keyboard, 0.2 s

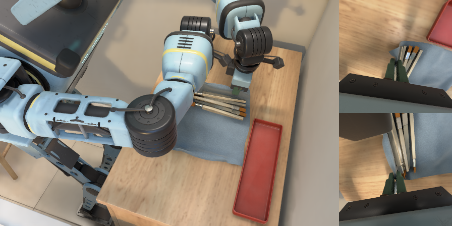R 86 709 668, 11 99 10, -28 13 -95, 7. L 196 711 635, -2 99 15, -28 14 -95, 7. Base. Camera 771, -1 79 61, 100 1 0

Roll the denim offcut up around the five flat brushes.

R> a3 r4 s7 i1 L> a2 r5 s8 i1
